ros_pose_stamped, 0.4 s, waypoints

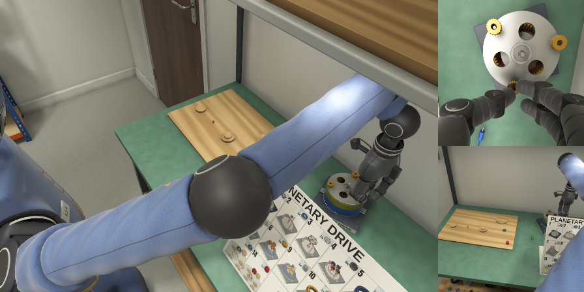R 878 -477 117, 0 -1 -100, 100 4 0, 3, tips 0 -5 175, 15 16 175, -15 24 178. Base. Camera 292 -747 844, 34 62 -71, 87 -49 -2
pose: {position: {x: 0.8783, y: -0.4766, z: 0.1172}, orientation: {x: 0.692, y: 0.722, z: -0.004, w: 0.003}}
gripper: {position: 0.0027}
thumb: {thumb_x: 0.0000, thumb_y: -0.0051, thumb_z: 0.1745}
index: {index_x: 0.0152, index_y: 0.0158, index_z: 0.1750}
middle: {middle_x: -0.0152, middle_y: 0.0244, middle_z: 0.1778}
base: {forward: 0.0000, left: 0.0000, turn_left: 0.000}

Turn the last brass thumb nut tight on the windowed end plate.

pose: {position: {x: 0.8763, y: -0.4730, z: 0.1144}, orientation: {x: 0.915, y: 0.403, z: 0.001, w: 0.004}}
gripper: {position: 0.0000}
thumb: {thumb_x: 0.0000, thumb_y: -0.0001, thumb_z: 0.1726}
index: {index_x: 0.0152, index_y: 0.0069, index_z: 0.1711}
middle: {middle_x: -0.0152, middle_y: 0.0246, middle_z: 0.1778}
base: {forward: 0.0000, left: -0.0001, turn_left: -0.001}
